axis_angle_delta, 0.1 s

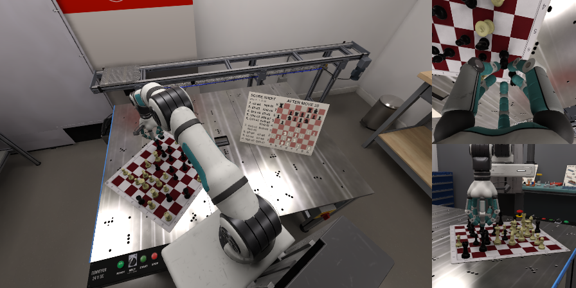R 752 20 119, 0 0 -100, 92 -39 0, 33, tips 0 -25 147, 23 -7 147, 15 20 147, -14 20 147, -23 -8 147. Base. Camera 5 143 902, 50 -36 -79, -58 -81 0

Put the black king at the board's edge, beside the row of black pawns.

position: 0.0 0.0 -2.8; rotation: -0.23 0.97 -0.02 0.1; gripper: 3.4; thumb: 0.0 0.0 0.0; index: 0.0 0.0 0.0; middle: 0.0 0.0 0.0; ring: 0.0 0.0 0.0; little: 0.0 0.0 0.0
base: 0.0 0.0 0.0
